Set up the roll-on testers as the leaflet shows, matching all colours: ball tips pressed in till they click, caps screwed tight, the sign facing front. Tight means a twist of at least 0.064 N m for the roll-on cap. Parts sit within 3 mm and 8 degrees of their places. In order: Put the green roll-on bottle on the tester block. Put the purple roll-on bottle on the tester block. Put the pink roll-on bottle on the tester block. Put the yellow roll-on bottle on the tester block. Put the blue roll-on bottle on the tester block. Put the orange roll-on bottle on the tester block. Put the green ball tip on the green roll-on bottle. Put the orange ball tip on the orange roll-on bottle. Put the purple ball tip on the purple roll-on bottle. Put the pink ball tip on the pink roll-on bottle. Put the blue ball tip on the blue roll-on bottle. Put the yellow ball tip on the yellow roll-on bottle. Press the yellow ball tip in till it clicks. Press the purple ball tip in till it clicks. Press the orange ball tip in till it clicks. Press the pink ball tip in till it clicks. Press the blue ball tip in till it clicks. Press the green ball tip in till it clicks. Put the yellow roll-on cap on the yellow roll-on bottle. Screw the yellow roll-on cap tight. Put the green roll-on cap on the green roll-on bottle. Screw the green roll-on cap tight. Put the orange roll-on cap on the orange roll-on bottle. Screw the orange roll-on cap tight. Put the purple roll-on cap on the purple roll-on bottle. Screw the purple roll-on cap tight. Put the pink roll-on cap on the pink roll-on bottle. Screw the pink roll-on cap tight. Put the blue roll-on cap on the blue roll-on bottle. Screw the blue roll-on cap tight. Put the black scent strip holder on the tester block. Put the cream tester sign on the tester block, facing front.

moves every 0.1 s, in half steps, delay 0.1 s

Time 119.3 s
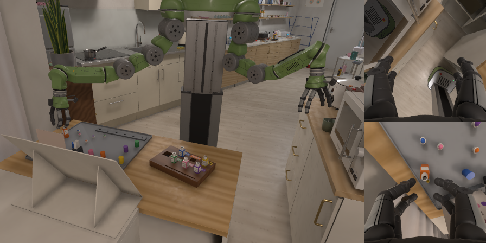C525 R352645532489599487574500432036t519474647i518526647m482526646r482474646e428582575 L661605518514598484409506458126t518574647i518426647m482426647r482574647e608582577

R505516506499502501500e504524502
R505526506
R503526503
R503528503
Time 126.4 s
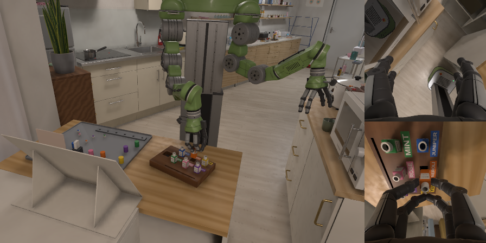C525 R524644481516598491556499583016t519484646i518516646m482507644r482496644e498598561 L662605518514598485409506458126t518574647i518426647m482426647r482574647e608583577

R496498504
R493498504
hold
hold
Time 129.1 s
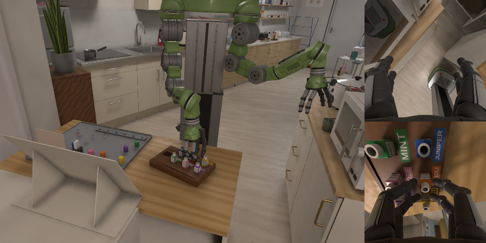C525 R524653481517598490556499583029t519477646i518523646m482519646r482481646e497601562 L661605518514598484409506458126t518574647i518426647m482426647r482574647e608583577

R497482503
R496464504
R490444506
R463448519
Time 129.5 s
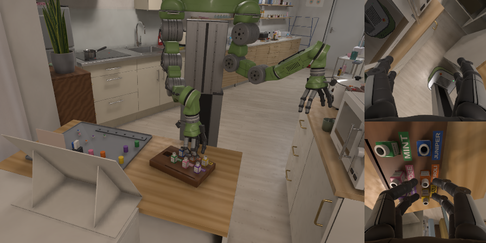C525 R523647482517598490556499583028t519478646i518522646m482521646r482479646e497600562 L661605518514598485409506458126t518574647i518426647m482426647r482574647e608583577

R426470537501502501500
R398490548501504501500
R386498553501504501500
R383500555503504503500
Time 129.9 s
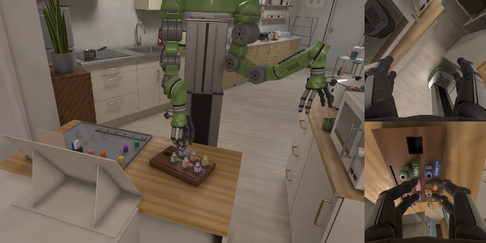C525 R507641489516598489558500582028t519478646i518522646m482522646r482479646e492601569 L661605518514598485409506459126t518574647i518426647m482426647r482574647e608583577

R383500555503504503500
R385502554
R385502554503504503500
R383500555
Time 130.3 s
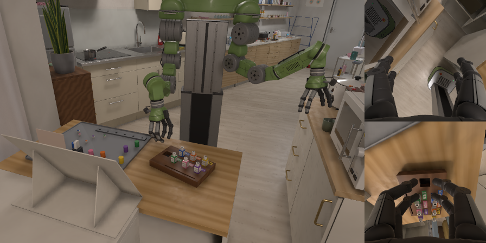C525 R482641501515598489560500580028t519478646i518522646m482522646r482479646e485603579 L661605519514598484409506458126t518574647i518426647m482426647r482574647e608583577

R385502557503504503500
R385502557503504503500
R383502555503504503500
R385500554
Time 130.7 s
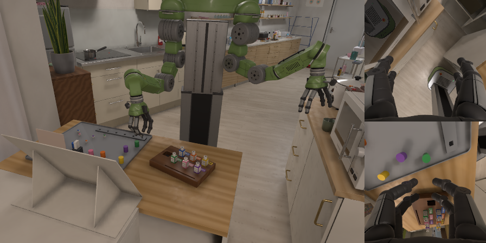C525 R457641512514599490562500578028t519478646i518522646m482522646r482479646e480602585 L661605519514598484409506458126t518574647i518426647m482426647r482574647e608583577

R385500557503504503500
R385500557501504504500
R385500554501504504500
R388506554501504501500
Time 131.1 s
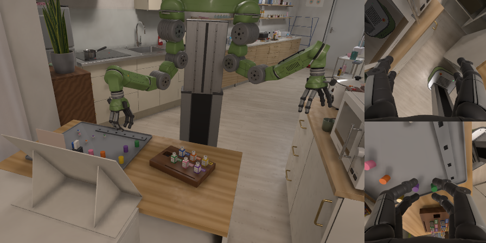C525 R432641524512599490564500577028t519478646i518522646m482522646r482479646e474599587 L661605518514598484409506458126t518574647i518426647m482426647r482574647e608583577

R389514553501504501500
R408532544501504504500
R439552530
R468558518
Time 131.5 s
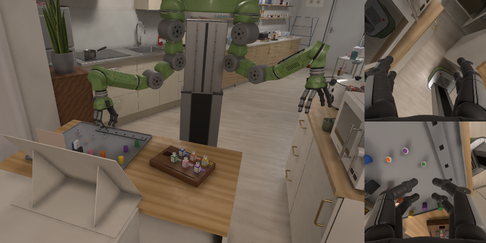C525 R411647534511599490566500575028t519478646i518522646m482522646r482479646e464598586 L661605519514598484409506458126t518574647i518426647m482426647r482574647e608583577

R487542509
R498524504
hold
hold
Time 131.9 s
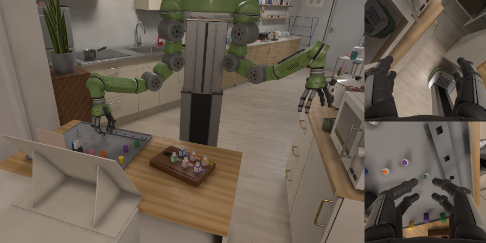C525 R408655535511599491566500575028t519478646i518522646m482522646r482479646e463601586 L661605518514598484409506458126t518574647i518426647m482426647r482574647e608583577

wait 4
R501500501
hold
hold
hold
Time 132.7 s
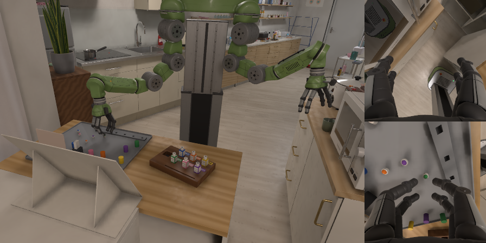C525 R408655535510599490566500575028t519478646i518522646m482522646r482479646e463601586 L661605518514598484409506458126t518574647i518426647m482426647r482574647e608583577

R501506501
R501514501
R503522503
R503528503501502499500
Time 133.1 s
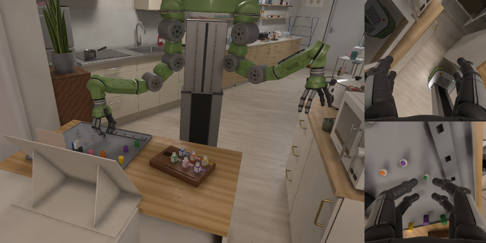C525 R408657535510599490566500575028t519478646i518522646m482522646r482479646e464602586 L661605518514598484409506458126t518574647i518426647m482426647r482574647e608583577

R501526501
R501518501
hold
hold
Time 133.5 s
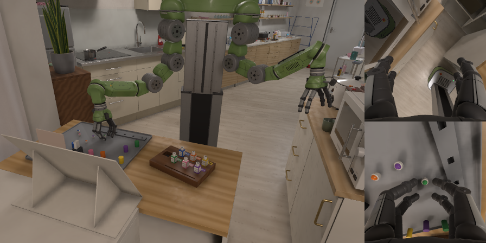C525 R409662535511599491567499574028t519478646i518522646m482522646r482479646e464603586 L661605518514598484409506458126t518574647i518426647m482426647r482574647e608583577

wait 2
Rt500502500i500498500m500497500r500502500
R500500500t500504500i500496500m500495500r500504500
Rr500504500
Rt500504500i500496500m500495500r500504500
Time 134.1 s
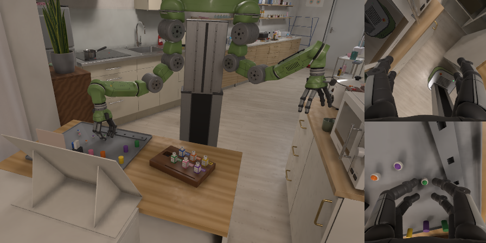C525 R408662535511599491567500574025t519480646i518521646m482519647r482480646e464603586 L661605518514598484409506458126t518574647i518426647m482426647r482574647e608583577

R500498503t500504500i500496500m500495500r500504500
Rt500504500i500496500m500495500r500504500
Rt500504500i500496500m500495500r500504500
Rt500504500i500496500m500495500r500504500
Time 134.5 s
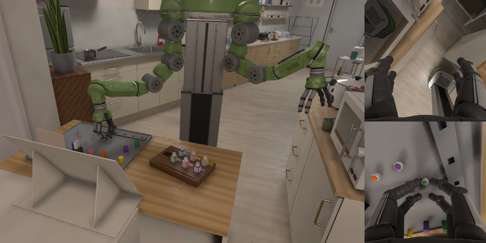C525 R408662535511599491567500574015t519485646i518516646m482514647r482485646e464603586 L661605518514598484409506458126t518574647i518426647m482426647r482574647e608583577

Rt500504500i500496500m500495500r500505500
Rt500499500i500501500m500495500r500505500
Ri500501500m500495500r500505500
Rm500496500r500505500
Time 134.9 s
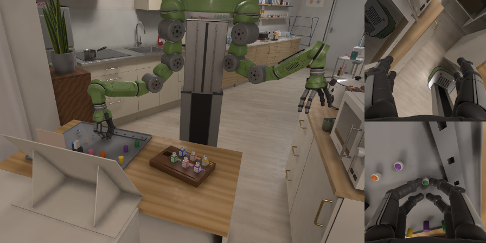C525 R408662535511599491567500574011t519487647i518515647m482508647r482490646e464603586 L661605518514598484409506458126t518574647i518426647m482426647r482574647e608583577

Ri500499500m500499500r500502500
Rt500504499i500494498m500495497r500505498
Rt500502500i500497500m500498499r500503499
R501496501t499500500i500499500r500501500
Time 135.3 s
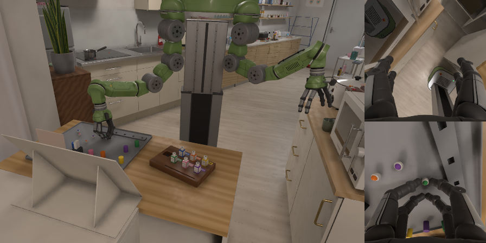C525 R408662535511599491567499574012t519486646i518514647m482506647r482493647e464603586 L661605518514598484409506458126t518574647i518426647m482426647r482574647e608583577

R501492501t500503499i500495498m500494498r500506498
R500488503t500505498i500491497m500490496r500510496
R500484503i500492497
R501474501t500506498i500492497
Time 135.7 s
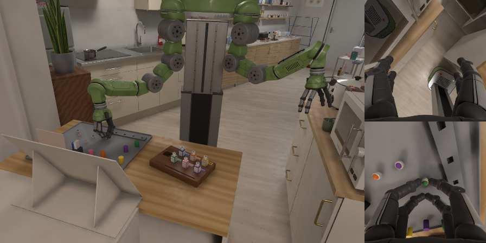C525 R408661535510599491567500574010t518487646i518513646m482505647r482493647e464603586 L661605518514598484409506458126t518574647i518426647m482426647r482574647e608583577

R503466500
R503470500
R503480500
R501490501
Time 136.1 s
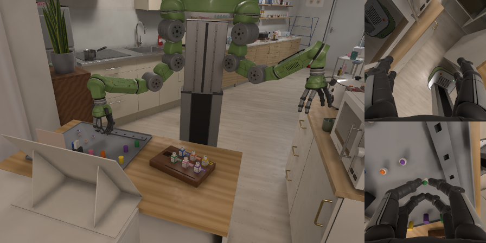C525 R409655535510599491567500574009t519487646i518513646m482505647r482493647e464601586 L661605518514598484409506458126t518574647i518426647m482426647r482574647e608583577

hold
hold
R500486500
R503470500
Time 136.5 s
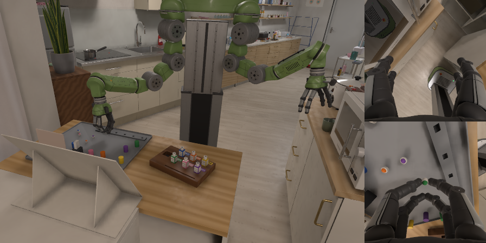C525 R409654535511599491567500574009t519487646i518513646m482505647r482493647e464601586 L661605518514598484409506458126t518574647i518426647m482426647r482574647e608583577

R512450495
R528438486
R554446468
R581462452500500500500
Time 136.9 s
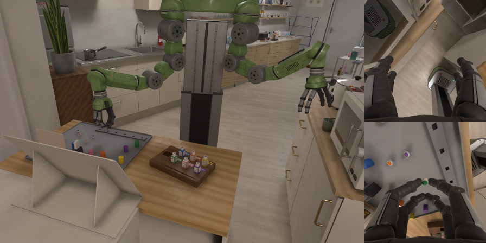C525 R412644533510599491567500574009t519487646i518513646m482505647r482493647e464598586 L661605519514598484409506458126t518574647i518426647m482426647r482574647e608583577

R597478441500502500500
R606492436500502500500
R607500434
R607500434500502500500
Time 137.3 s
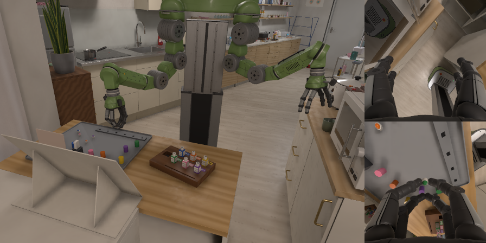C525 R432639520509599491568501574009t519487646i518513646m482505647r482493647e472598584 L661605518514598485409506458126t518574647i518426647m482426647r482574647e608583577

R609500433
R610500434499502499500
R609498436
R607498434499502499500
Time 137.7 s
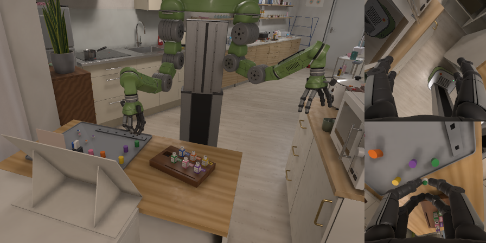C525 R456639506508599492569501573009t519487646i518513646m482505647r482493647e478600579 L661605518514598485409506458126t518574647i518426647m482426647r482574647e608583577

R609500433
R609498433497502500500
R606498433
R603498435499502499500
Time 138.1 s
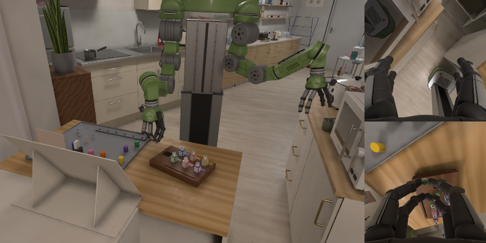C525 R480639491507599491570501572009t519487646i518513646m482505647r482493647e484600569 L661605518514598485409506458126t518574647i518426647m482426647r482574647e608583577

R591498443499502499500
R575502455497502500500
R547510472
R519516488
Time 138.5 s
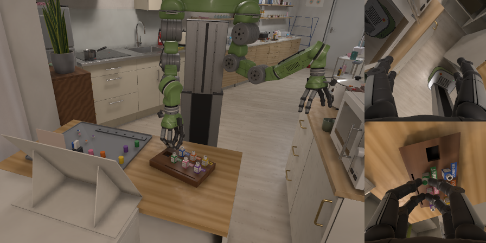C525 R500639478507599491571501571009t519487646i518513646m482505647r482493647e491597558 L661605518514598485409506458126t518574647i518426647m482426647r482574647e608583577

R504512499
hold
hold
hold
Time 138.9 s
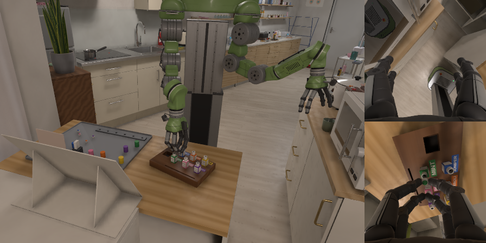C525 R503642476507599491571502571009t519487646i518513646m482505647r482493647e492597557 L661605519514598484409506458126t518574647i518426647m482426647r482574647e608583577

hold
hold
R496498501
hold
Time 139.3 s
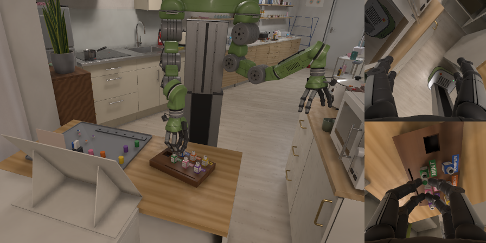C525 R503642476507599491571502571009t519487646i518513646m482505647r482493647e492597557 L661605518514598485409506458126t518574647i518426647m482426647r482574647e608583577

hold
hold
R497504503
R497510503497500500500i499493498
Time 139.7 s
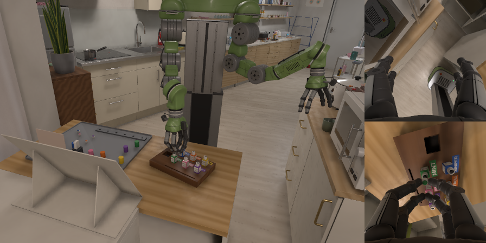C525 R502642476507599490571502571009t519487646i518513646m482505647r482493647e492597557 L661605518514598484409506458126t518574647i518426647m482426647r482574647e608583577

R497512503496500498500
R497510503
R497508503
R497506503
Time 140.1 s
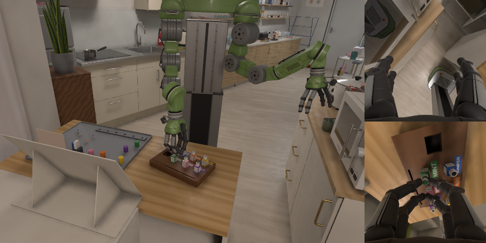C525 R502644476508599489571502571009t519488646i518513647m482505647r482493647e492599559 L661605518514598484409506458126t518574647i518426647m482426647r482574647e608583577

R499504501i499492497
hold
hold
hold
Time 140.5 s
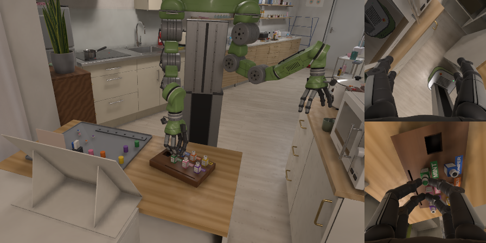C525 R502645476508599489571503571009t519488646i518513646m482505647r482493647e492599559 L661605519514598484409506458126t518574647i518426647m482426647r482574647e608583577

Rt500503499i499496499m500495498r500505498
Rt500501500i500500501m500499500r500501500
Rt500499500i500501500m500501500r500499500
Rt500498500i500501500m500502500r500498500
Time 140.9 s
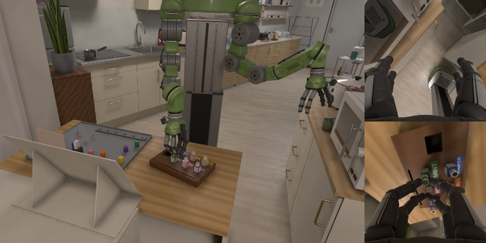C525 R502645476508599489571503571011t519487646i518514647m482506647r482493647e492599559 L661605518514598484409506458126t518574647i518426647m482426647r482574647e608583577

Rt500497500i500502499m500502499r500498499
Rt500497500i500503500m500503500r500497500
Rt500492500i500508500m500512500r500488500
Rt500492500m500514500r500487500
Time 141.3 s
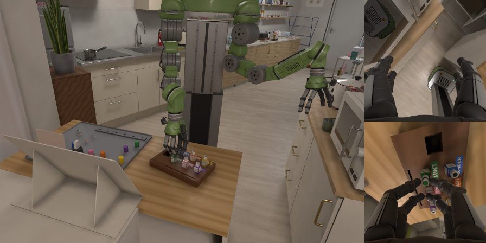C525 R502645476508599489571502571017t519484647i518517647m482509647r482490647e492599559 L661605518514598485409506458126t518574647i518426647m482426647r482574647e608583577

Rt500496500i500504500
Rt500499500
hold
hold
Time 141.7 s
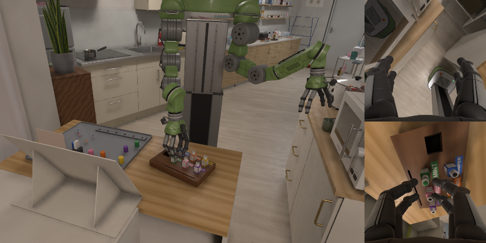C525 R502645476508599489571502571028t519478647i518522647m482522647r482478647e492599559 L661605518514598484409506458126t518574647i518426647m482426647r482574647e608583577

R499492501
R497480503
R491466505500504500500
R480456510501508501500
R451462520503518500500
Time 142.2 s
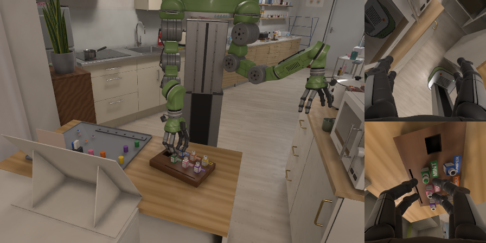C525 R501641476508599489572503570028t519478647i518522647m482522647r482478647e491598558 L661605518514598485409506458126t518574647i518426647m482426647r482574647e608583577

R415482530503530500500
R391496537503538500500
R381500541503542500500
R378500544503544500500
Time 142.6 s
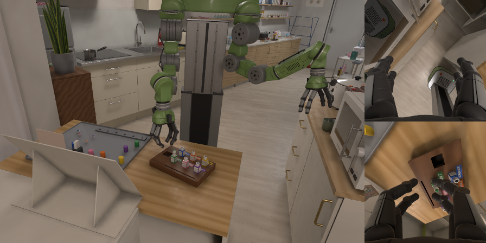C525 R485636482505599489584502554028t519478647i518522647m482522647r482478647e486599562 L662605518514598484409506458126t518574647i518426647m482426647r482574647e608583577

R378500544503544500500
R381500544503544500500
R381500544501544501500
R381500544501544501500
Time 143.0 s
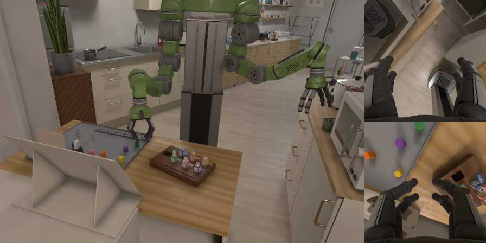C525 R459636491502599489597500524028t519478647i518522647m482522647r482478647e478600568 L661605519514598484409506458126t518574647i518426647m482426647r482574647e608583577

R380498545501544501500
R380498545501544501500
R381498547501544501500
R384500547500542503500
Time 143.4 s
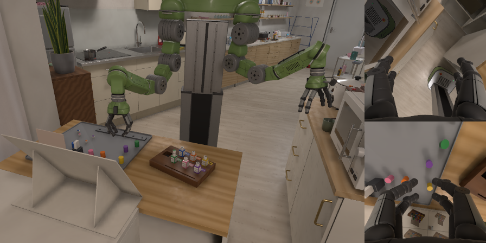C525 R433636500499599489600500490028t519478647i518522647m482522647r482478647e469600571 L661605518514598484409506458126t518574647i518426647m482426647r482574647e608583577

R384498547500542503500
R384498547499544501500
R384500547497544503500
R391514546497540503500
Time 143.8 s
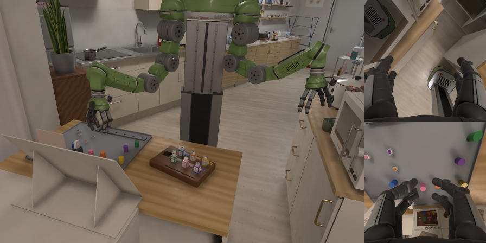C525 R407636510495599490591500459028t519478647i518522647m482522647r482478647e459599571 L661605518514598484409506458126t518574647i518426647m482426647r482574647e608583577

R404534542497536503500
R429554531499526501500
R458570519499516501500
R484564509
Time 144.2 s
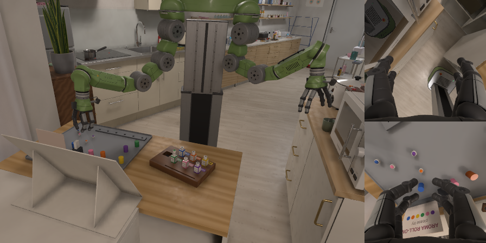C525 R386644519492599490577500436028t519478647i518522647m482522647r482478647e449598573 L661605519514598484409506458126t518574647i518426647m482426647r482574647e608583577

R498546504498502504500
R503524500
hold
R503500500
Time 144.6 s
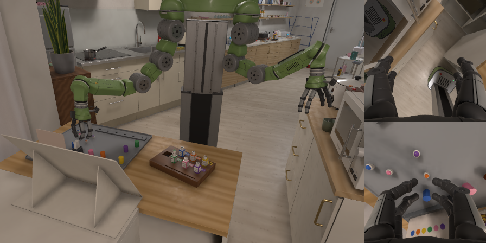C525 R383654520491599490575500434028t519478647i518522647m482522647r482478647e449600574 L661605518514598484409506458126t518574647i518426647m482426647r482574647e608583577

hold
hold
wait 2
R504498502
hold
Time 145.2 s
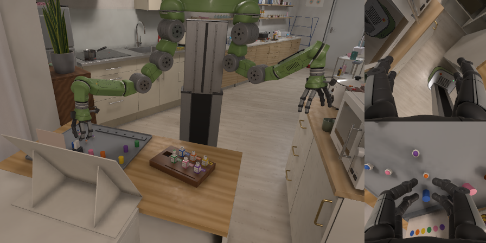C525 R383655520491599490575500434028t519478647i518522647m482522647r482478647e449600574 L661605518514598484409506458126t518574647i518426647m482426647r482574647e608583577

hold
hold
R501506501
R501514501
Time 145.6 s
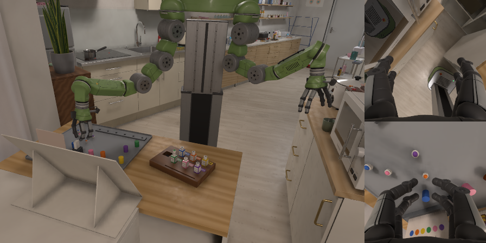C525 R384655520490599490575500434028t519478647i518522647m482522647r482478647e450601574 L661605519514598484409506458126t518574647i518426647m482426647r482574647e608583577

R503524500
R503528500
R501524501
R500518503
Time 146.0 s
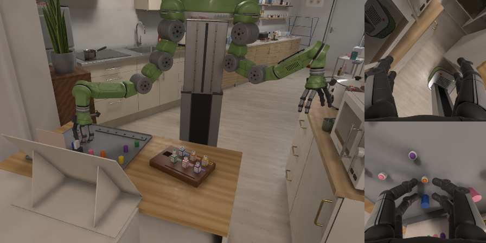C525 R384660519491599490575500434028t519478647i518522647m482522647r482478647e450601574 L661605518514598484409506458126t518574647i518426647m482426647r482574647e608583577

hold
R501500501
hold
hold
Rt500503500i500497500m500497500r500503500
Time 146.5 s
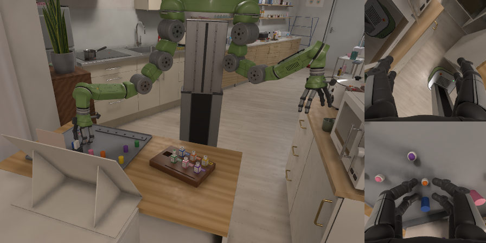C525 R384662520491599490575500434028t519478647i518522647m482522647r482478647e450602574 L661605519514598484409506458126t518574647i518426647m482426647r482574647e608583577

Rt500505500i500494500m500495500r500505500
Rt500505500m500495500r500505500
Rt500505500i500494500m500495500r500505500
Rt500505500i500494500m500495500r500505500
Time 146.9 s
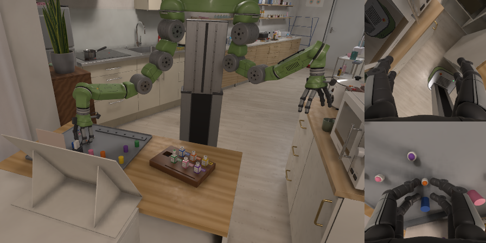C525 R384662519491599490575500434018t519483647i518517647m482517647r482482647e450602574 L661605518514598484409506458126t518574647i518426647m482426647r482574647e608583577

Rt500505500i500494500m500495500r500505500
Rt500505500i500494500m500495500r500506500
Rt500500499i500499500m500495500r500506500
Rt500499500i500499499m500495500r500506500
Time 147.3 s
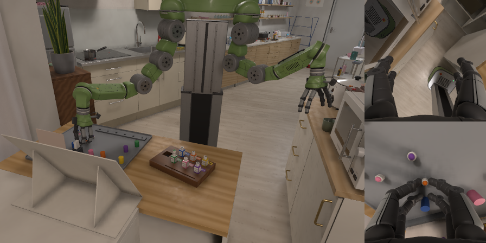C525 R384662519491599490575500434010t519487647i518513648m482512647r482488647e450602574 L661605519514598484409506458126t518574647i518426647m482426647r482574647e608583577

Rm500495500r500506500
Rm500494500r500505500
Rt500504498i500494498m500496498r500504498
Rt500507497i500489497m500493496r500508496
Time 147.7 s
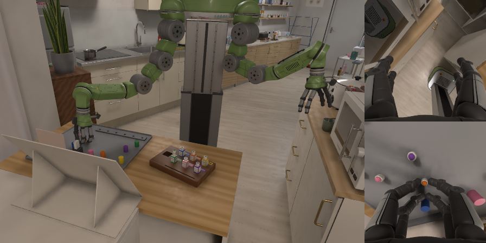C525 R384662519491599490575500434012t519485647i518513647m482507647r482493648e450602574 L661605518514598484409506458126t518574647i518426647m482426647r482574647e608583577

R501496501i500490496
R501492501t500507497i500490496m500493496
R501488501t500507498m500493497
R499482501i500491497
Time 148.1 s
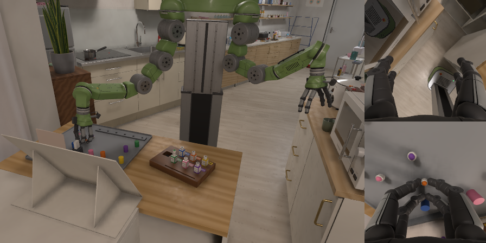C525 R384661519491599490575500434009t519486646i518511647m482506646r482494646e450602574 L661605518514598484409506458126t518574647i518426647m482426647r482574647e608583577

R499472501
R501464501
R504470502
R501480501
